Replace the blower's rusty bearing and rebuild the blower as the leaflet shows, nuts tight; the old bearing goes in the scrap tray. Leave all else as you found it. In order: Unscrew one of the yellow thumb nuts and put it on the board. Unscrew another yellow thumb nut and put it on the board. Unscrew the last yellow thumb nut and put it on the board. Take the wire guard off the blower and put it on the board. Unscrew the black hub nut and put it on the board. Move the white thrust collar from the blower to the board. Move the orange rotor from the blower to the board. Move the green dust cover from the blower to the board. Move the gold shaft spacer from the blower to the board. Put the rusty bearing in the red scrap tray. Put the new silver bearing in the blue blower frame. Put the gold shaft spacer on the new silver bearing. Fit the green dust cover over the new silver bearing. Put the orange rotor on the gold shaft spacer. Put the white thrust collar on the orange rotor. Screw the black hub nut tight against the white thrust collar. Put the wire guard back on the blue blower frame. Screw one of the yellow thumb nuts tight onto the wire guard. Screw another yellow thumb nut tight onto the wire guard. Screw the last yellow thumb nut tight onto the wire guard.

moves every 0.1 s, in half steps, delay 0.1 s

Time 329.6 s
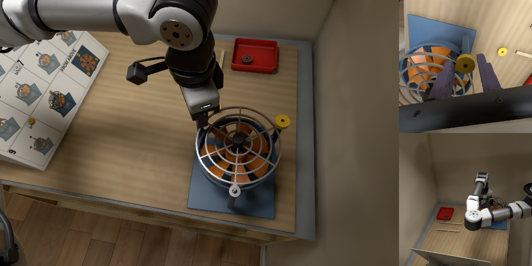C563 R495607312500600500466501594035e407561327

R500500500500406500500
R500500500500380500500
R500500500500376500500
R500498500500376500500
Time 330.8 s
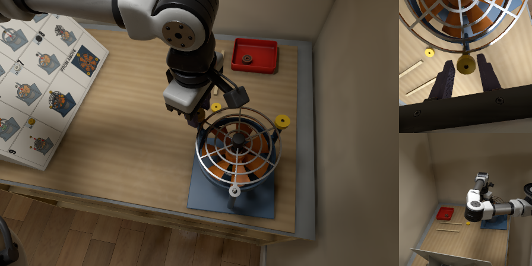C563 R495607312500600501470501405035e406545324

R500498500500376500500
R500500500500376500500
R500500500500376500500e501470491
R500500500500374500500
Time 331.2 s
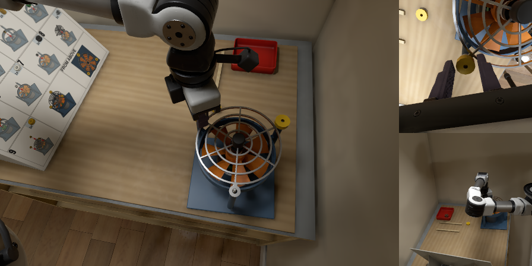C563 R495607312500600500563501422035e406538322

R500498500500374500500e499488496
R500498500500376500500e500502500
R500500500500376500500
R500502500500376500500e500500500
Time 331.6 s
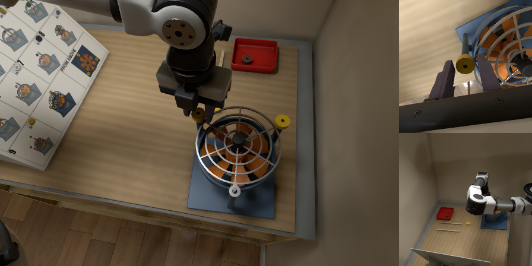C563 R495607312499600500600501498035e406536321

R500500500502374499500e503504501
R502500499500374500500
R500500500500384500465
R500500500500424500500
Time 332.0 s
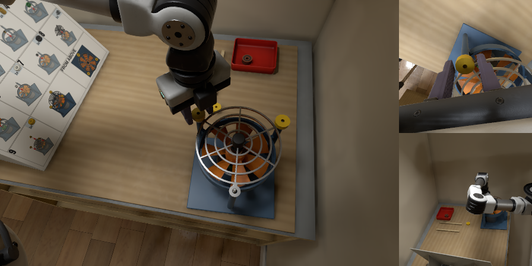C563 R495607312500600500569500572035e406533321

hold
R500500500500494500500
hold
hold
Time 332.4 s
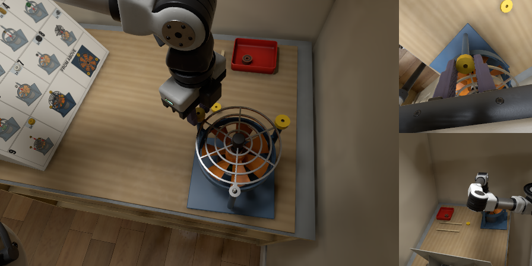C563 R495607312500600500564501577026e407532320

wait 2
R500500500500548500500
R500500500500598500500e496538512
R500500500500624500500
R500500500500624500500
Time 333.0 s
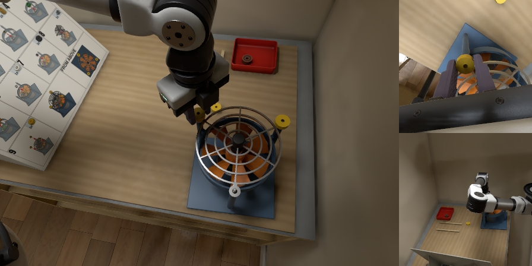C563 R495607312499600500590501543026e406537322

R500500500500624500500
R500500500500626500500
R500500500500626500500
R500500500500624500500
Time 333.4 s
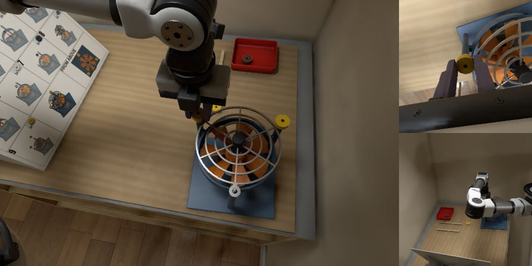C563 R495607312500600500591500458026e405544324

R500500500500624500500e501536508
R500498500500626500500
R500498500500626500500
R500500500500624500500
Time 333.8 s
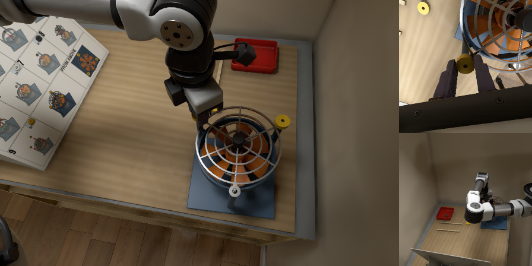C563 R495607312500600500526500403026e405550325

R502500499500624500500
R502498499500626500500
R502498499500626500500e504530505
R500498500500626500500
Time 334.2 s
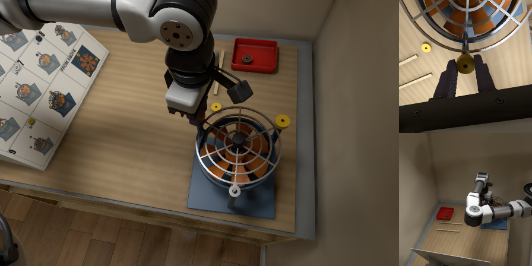C563 R495607312500600500443501418026e406556326

R500498500500624500500
R502498499500624500500
R502498499500626500500
R502498499500626500500
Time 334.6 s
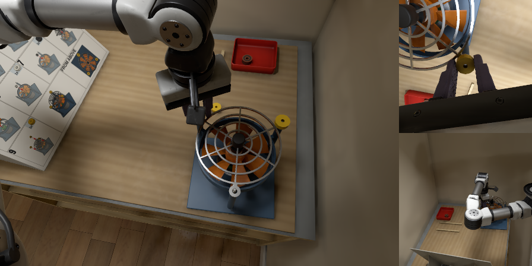C563 R495607312501600500400501502026e406560326

R500498500500626500500e504506501
R500498500500624500500e499482498
R500498500500624500500
R501498502500616500515
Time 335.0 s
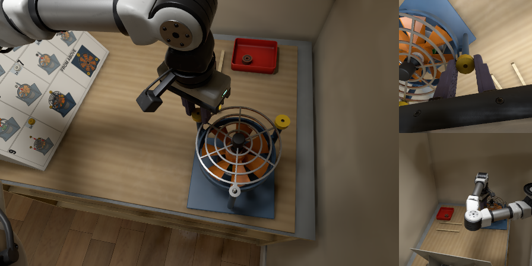C563 R495608312500600500429501571026e406559326

R501498502500578500509
hold
hold
R500500500500492500500
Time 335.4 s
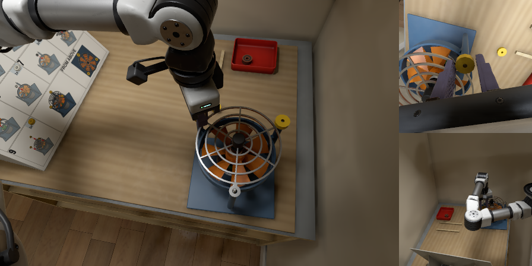C563 R495607312500600500467501595037e407561327

R500500500500452500500
R500500500500406500500
R500500500500380500500
R499500498500374500500
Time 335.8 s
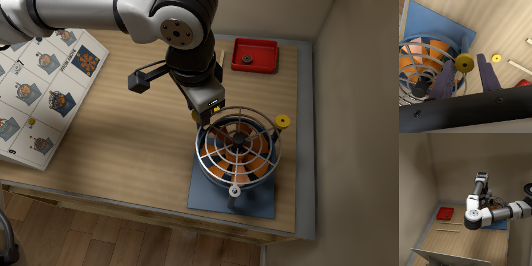C563 R495607312500600500431500572035e406558326

R499500498500374500500
R500500500500374500500
R500500500500374500500e501482497
R500500500500374500500
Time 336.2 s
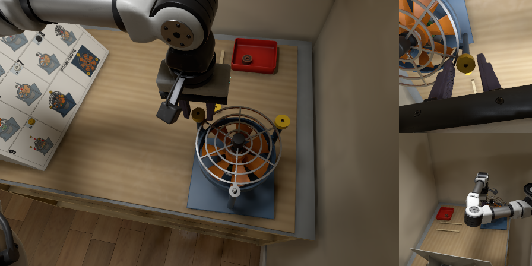C563 R495607312500600500402500482035e406553326

R500500500499374498500
R500500500499374498500
R500500500500374500500
R500500500500374500500
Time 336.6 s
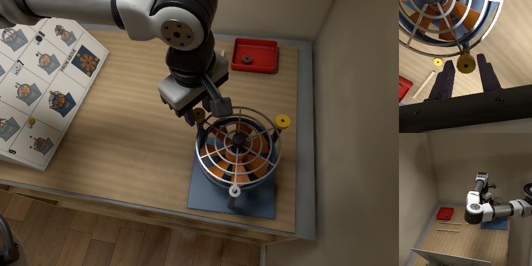C563 R495607312500600500442501418035e406547325

R500500500500374500500
R500498500500374500500
R500498500500374500500
R500500500500374500500
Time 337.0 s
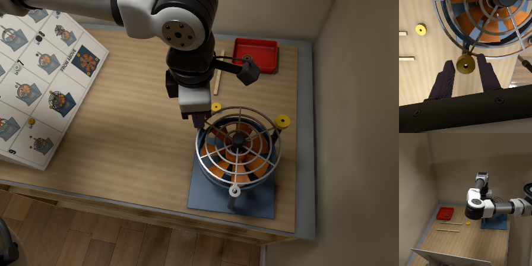C563 R495607312500600500537501407035e406540323

R500502500500374500500e501470491
R500500500500374500500e502480493
R500500500500374500500e498502501
R500500500500374500500
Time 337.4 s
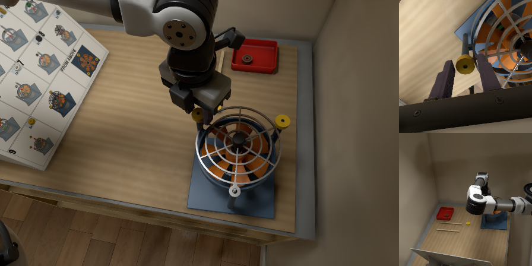C563 R495607312499600500591501459035e406536322

R500500500500374500500e500498500
R500500500500376500500e500504500
R500500500502376499500
R498500501500382500465e503476491
